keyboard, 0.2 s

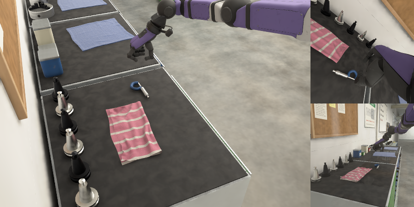R -66 628 1020, 0 100 0, -96 0 -27, 12, tips 17 26 104, 17 69 104, 6 36 85, -9 31 77, -18 32 69. Base. Camera 1738, -1 64 77, 100 1 0

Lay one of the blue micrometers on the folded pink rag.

> f15 z4
